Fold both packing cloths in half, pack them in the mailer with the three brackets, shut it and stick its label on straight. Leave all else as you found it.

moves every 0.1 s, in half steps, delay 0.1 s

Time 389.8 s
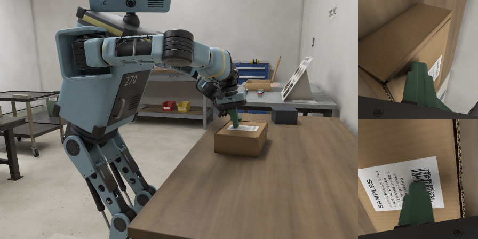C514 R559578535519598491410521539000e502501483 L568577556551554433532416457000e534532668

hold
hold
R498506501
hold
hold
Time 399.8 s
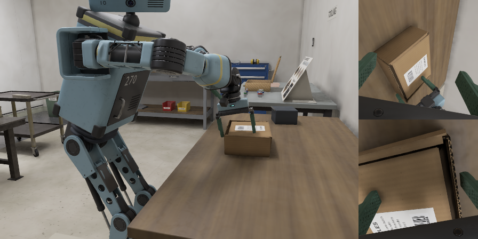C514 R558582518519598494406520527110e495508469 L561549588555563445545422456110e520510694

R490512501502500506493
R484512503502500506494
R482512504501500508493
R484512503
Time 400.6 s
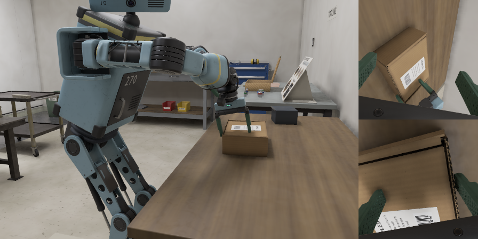C514 R556581519519598494406520527095e494507468 L561549588555563445545422456110e520510694

R492514501
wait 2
R490500501501500508505
R488484502501500508513
R491462499501500504500
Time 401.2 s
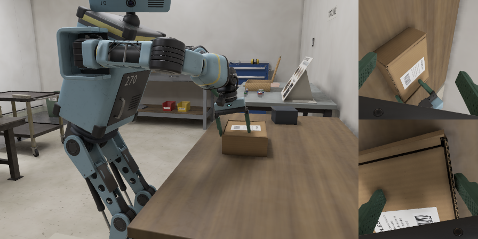C514 R555581519518598495406519527100e494507467 L561549588555563445545422456110e520510694

R491446499
R487442498500502500500
R482444498
R479448495500502500500e485466482
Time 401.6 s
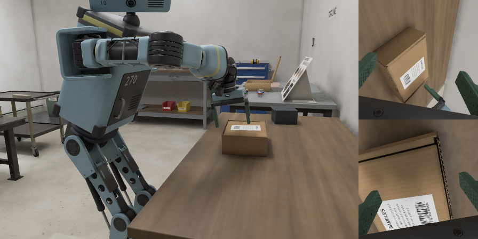C514 R553571519517598495406518528108e492502465 L561549588555563445545422456110e520510694

R475448494499502498500e486464484
R472450493497502499500e483468483
R470450493e481470481
R465452491500502500500
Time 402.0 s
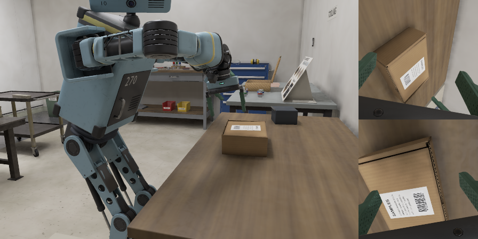C514 R547560517518598494406519529108e489495461 L561549588555563445545422456110e520510694

R463458490499504498500
R459462487
R459466487499502498500
R466474488
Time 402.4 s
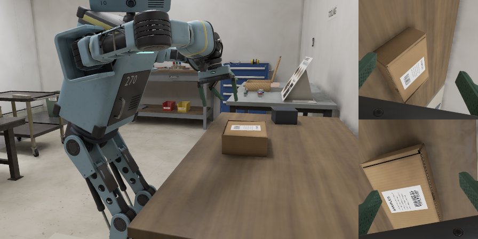C514 R539550515519598493407521530108e484490457 L561549588555563445545422456110e520510694

R474484492
R486492496
hold
hold
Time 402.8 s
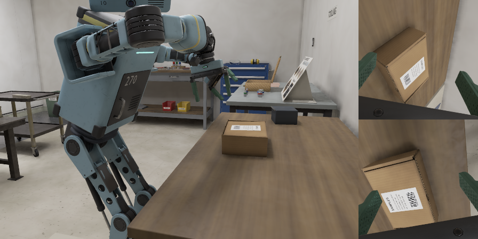C514 R533546514520598493407521531108e480487453 L561549588555563445545422456110e520510694

hold
hold
hold
hold
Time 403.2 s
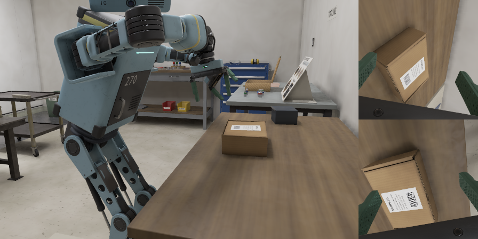C514 R533546514520598493407521531108e480487453 L561549588555563445545422456110e520510694

hold
hold
hold
hold
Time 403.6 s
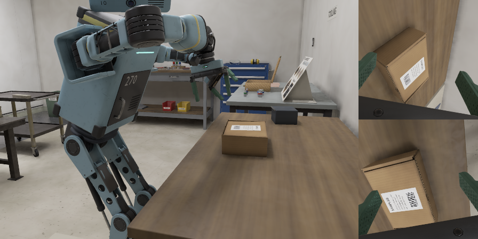C514 R533546514520598493407521531108e480487453 L561549588555563445545422456110e520510694

done
